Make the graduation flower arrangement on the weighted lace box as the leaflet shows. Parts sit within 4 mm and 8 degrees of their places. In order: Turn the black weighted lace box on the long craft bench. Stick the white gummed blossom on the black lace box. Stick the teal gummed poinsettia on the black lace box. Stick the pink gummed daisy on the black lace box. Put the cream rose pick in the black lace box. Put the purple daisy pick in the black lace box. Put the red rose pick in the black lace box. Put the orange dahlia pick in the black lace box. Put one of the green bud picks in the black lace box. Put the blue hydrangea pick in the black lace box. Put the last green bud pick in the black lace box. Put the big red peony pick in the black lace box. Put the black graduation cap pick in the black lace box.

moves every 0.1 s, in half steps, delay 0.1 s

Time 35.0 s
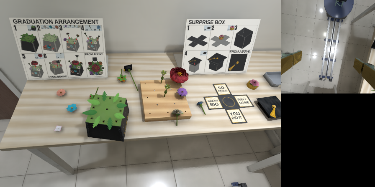C553 R514590219500600500488500599176e439414220

hold
B498500503
B493500512
B485500524
B476501536
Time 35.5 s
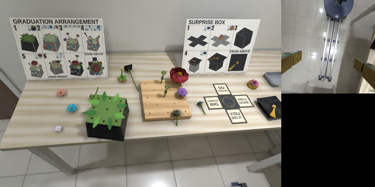C553 R513590222499600501486499599176e438414221

B469501547
B462502557
B456505565
B452508572
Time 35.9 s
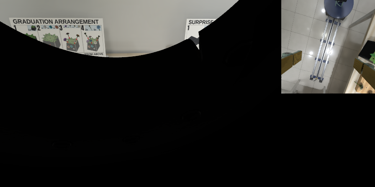C553 R497590245499600500473500596176e426414232

B448510578
B447513581
B446517583
B448520582
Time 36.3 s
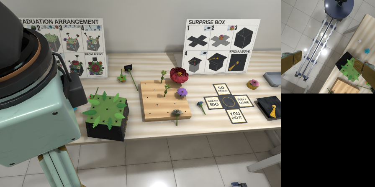C553 R465590280499600499452500588176e400414250

B451523580
B456524575
B461524569
B467523562
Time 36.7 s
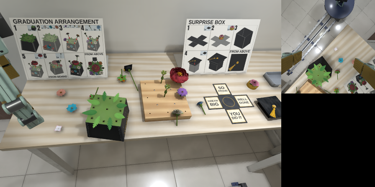C553 R425590311500600499433501575176e367414268

B472520553
B479517543
B486513531
B492508518
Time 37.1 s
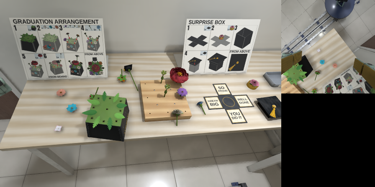C553 R397590329501600499423501564176e343414278

hold
hold
hold
hold
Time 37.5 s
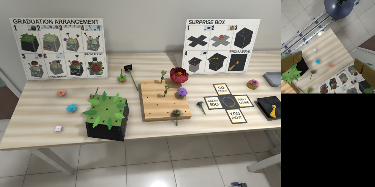C553 R393590331500600500422500563176e338414280

hold
hold
hold
R524494500500492500500
R552492501500484500500
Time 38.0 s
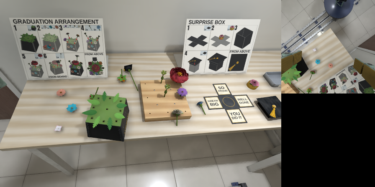C553 R393590331500600500422500563176e339414280

R582500503500480500500
R600516503500480498500
R610526501500482498500
R612530499500484498500
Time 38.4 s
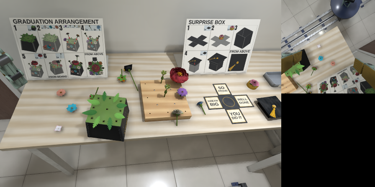C553 R407590332499600500415499552176e347418280

R612536499502484496500
R610540499502484496500
R608546499500486496500
R608554501500486494500
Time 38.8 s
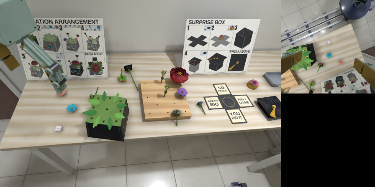C553 R430597331498600500409498541176e363429282

R608560503500484494500
R608560501502484494500
R606558501502484494500
R604560501502482494500
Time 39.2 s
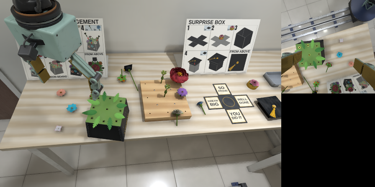C553 R452608331497600500405498531176e379445284

R594562498500480494500
R582564497500478494500
R558554500502482494500
R538538502502486494500
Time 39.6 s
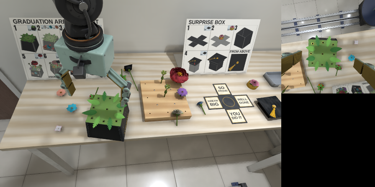C553 R471621331497600499401497517176e393462286

R516520503
hold
R500500500500500496500
hold
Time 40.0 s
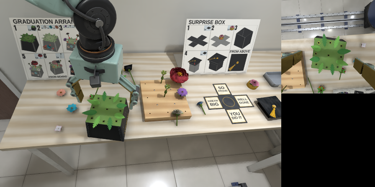C553 R476626331498600500401498511176e397467286

hold
R498522502
R498542504
R498562506
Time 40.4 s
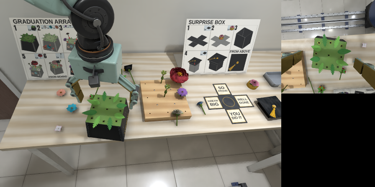C553 R476627331499600500401499511176e396467287

R500560506
R500554504
R502544502
R500524500
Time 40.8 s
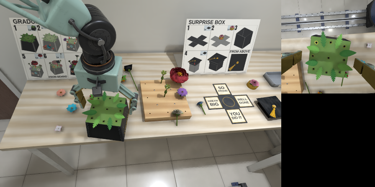C553 R476639332499600500401499511176e400475289

hold
R500498500
R500498500500500498460
R500500500500500500460
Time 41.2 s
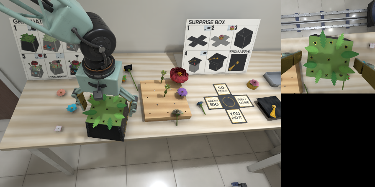C553 R476642332499600500401499511176e401477290

R500500500500500500460
hold
R500500500500500500460
R500500500500500500472
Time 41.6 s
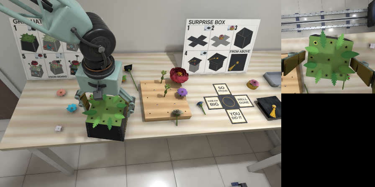C553 R476642332500600500401500511150e401477290

hold
hold
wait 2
R500494500500502500500
R500486498500506500500
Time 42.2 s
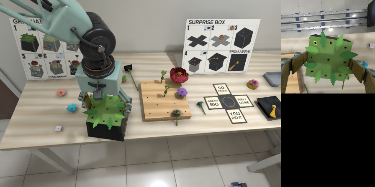C553 R476642332499600500401499511135e401477290

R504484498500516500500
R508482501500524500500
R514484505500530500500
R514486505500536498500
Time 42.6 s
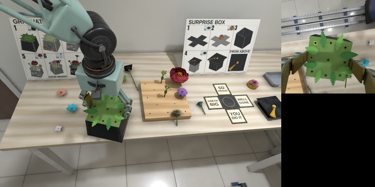C553 R476641332499600500402499521134e401476289

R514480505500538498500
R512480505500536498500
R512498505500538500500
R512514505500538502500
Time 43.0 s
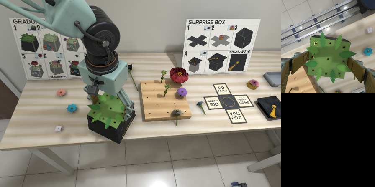C553 R479638333500600500411500546135e401476289

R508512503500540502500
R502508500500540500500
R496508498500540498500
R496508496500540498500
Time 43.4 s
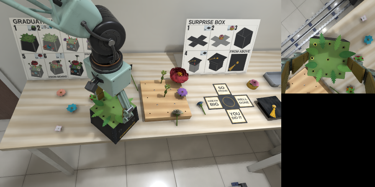C553 R481638334499600500427499568135e402479289

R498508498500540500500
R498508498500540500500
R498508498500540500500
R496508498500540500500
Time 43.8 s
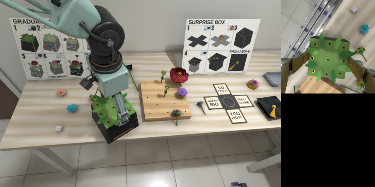C553 R481638333499600500448499585134e402478289

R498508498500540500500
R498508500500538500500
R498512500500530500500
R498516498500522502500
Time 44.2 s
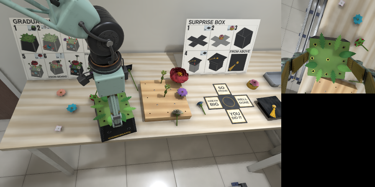C553 R481638333500600500472500596134e402478289

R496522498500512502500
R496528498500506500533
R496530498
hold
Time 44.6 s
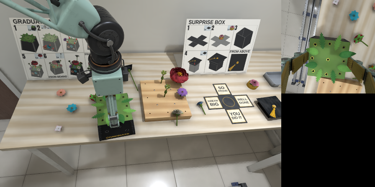C553 R481639333500600500481500598134e402478289

hold
R498504500500502500500
hold
hold
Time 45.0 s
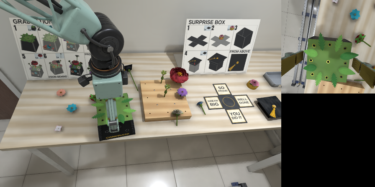C553 R481642333500600500482500598168e403480290

hold
hold
R500478502
R498456502500502500492
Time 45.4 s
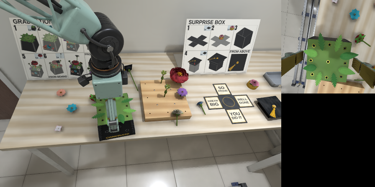C553 R481642333500600500483500598168e402480290

R494436502500506498500
R486440497498514498475
R472452494496524496500
R456470491494532494473
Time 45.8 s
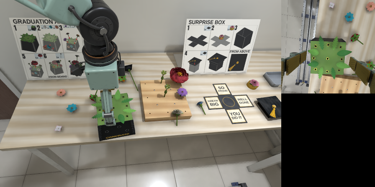C553 R479630333502600500490500599144e398472288

R441486490493536491500
R429492489493538491470
R419498487492538493500
R411506484492536493467
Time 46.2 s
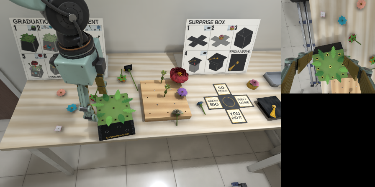C553 R466627331508600496516503599108e390461290

R403514484494536496500
R393520485494538496466
R395526487496538496500
R397536487496538498486
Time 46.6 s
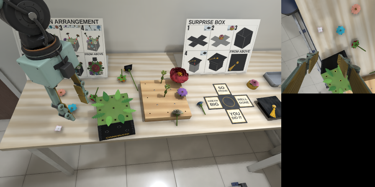C553 R446630328511599491542504591066e380453294

R407542486498538498500
R417546485500538498500
R431546485502536498500
R447544487502534498500
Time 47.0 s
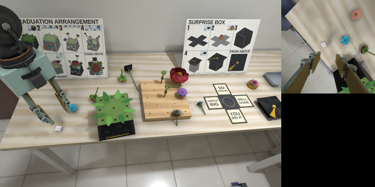C553 R427639325512598488565501576059e374451300

R465534490502526500500
R478524495502518500500
R492512495
hold
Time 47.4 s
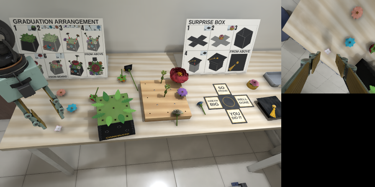C553 R420645323512598487577499564059e374454303

hold
hold
R504522498
R506546494
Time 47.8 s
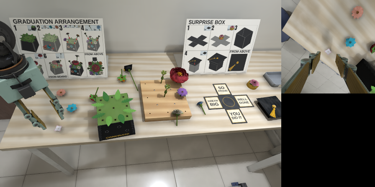C553 R420646323512599487577499564059e374454303

R509558493
R504550494
R504540496
R504536496
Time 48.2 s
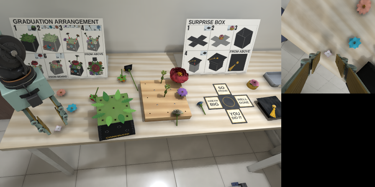C553 R422656322511599487577500564059e379462306

R504522498
hold
hold
R498500500500500500462
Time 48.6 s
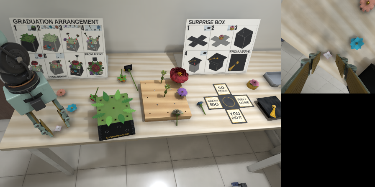C553 R422660322511599487577500564059e382466307

hold
R500500500
hold
hold
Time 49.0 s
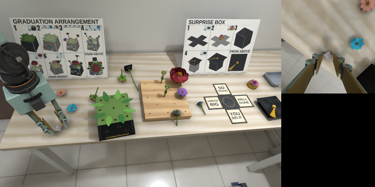C553 R422660322511599487577500564034e382466307

hold
R500498500
R500486500
R500470500
R500458500
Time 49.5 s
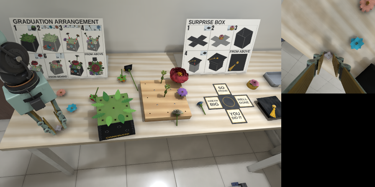C553 R422660322511599487577499564033e381465307

R502456502
R500464500
R500474500
R500486498
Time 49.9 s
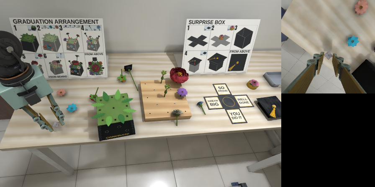C553 R422651322511599488577499564033e378458304

hold
hold
hold
R504486500500508500500
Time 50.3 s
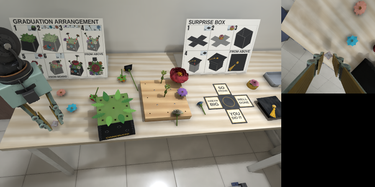C553 R422649321511599487577500564033e377457303

R510470499498518500500
R520454495498528502500
R529450492498534506500
R533452488499538508500
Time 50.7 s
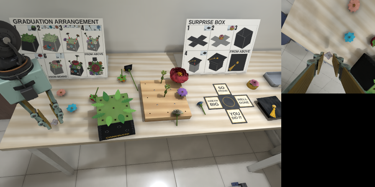C553 R424644321510598486584500555033e376454301

R535458488501540508500
R535464486501538508500
R537466486503538508500
R541470487505538510500
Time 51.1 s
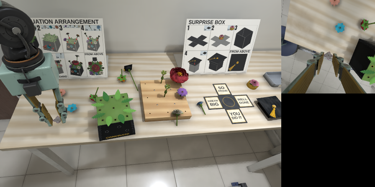C553 R431635319500599485595504530033e379452294

R545472485505538512500
R545478481507536514500
R545482481509536515500
R545486481509536515500
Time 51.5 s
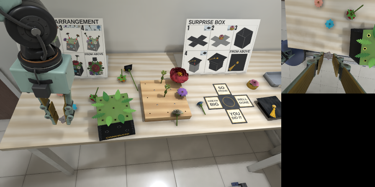C553 R440629316489599489599512504033e386453286

R545488483509536515500
R545492485511534515500
R547496483513534517500
R549502479515534517500
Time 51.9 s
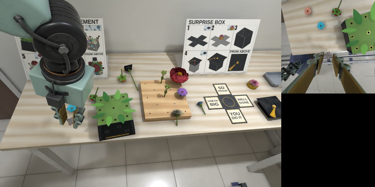C553 R449626312477597499595522480033e395458277

R551502479517534519500
R551504479519532519500
R553506481519532519500
R553512483519530519500
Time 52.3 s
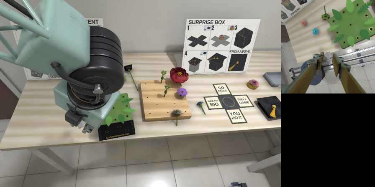C553 R459626308467593515585537461033e406467266

R553514485521530519500
R551518485523530520500
R549520483525528520500
R549522485527528520500
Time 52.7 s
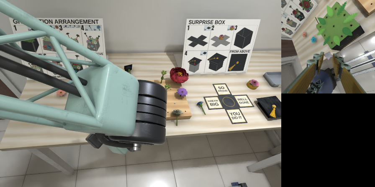C553 R470628305459585534569553451033e417481254

R551526489527526522500
R549528491529526522500
R547532491531524520500
R543536491533524518500
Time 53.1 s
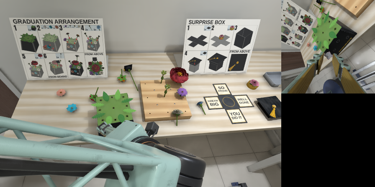C553 R480632303455571554551570450033e427499243

R543540491533524518500
R540544495535522520500
R538546498537520518500
R536550502537518516500
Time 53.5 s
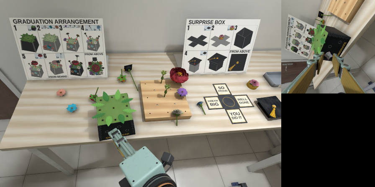C553 R489639301455552573534585460033e434523232

R532548506539518515500
R528550508537514512500
R524548508536512508500
R518542507532510506500
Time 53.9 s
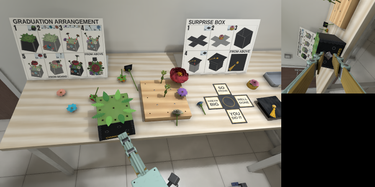C553 R496648302458530586523595478033e437553225

R509534509526510504500
R504524506516508503500
hold
R500504502502502500500
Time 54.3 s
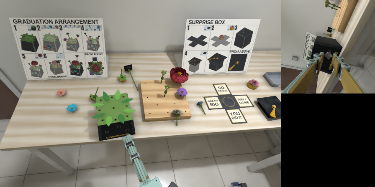C553 R499654303461514591519598493033e435575223

hold
hold
R497502510
R494504524
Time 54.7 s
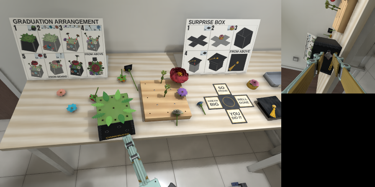C553 R499654303462513592519598494033e435576223

R492506532
R492504530
R495502520
R497500514
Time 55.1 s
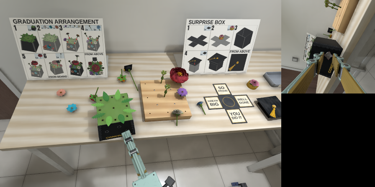C553 R498655308462513591519598494033e435575226

R499502510
R499502508
R497502508
R497502510
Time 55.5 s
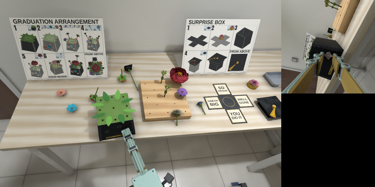C553 R497655310462513591519598494033e435575227

hold
hold
R496502506
hold
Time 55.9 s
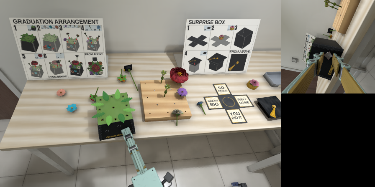C553 R497655311462513591519598494033e435574228

hold
R498502504
hold
hold
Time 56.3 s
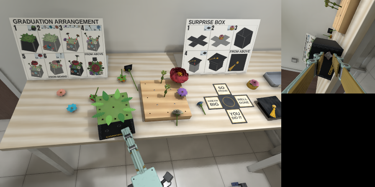C553 R497655311462513592519598494033e435574228

R496502504
hold
hold
hold
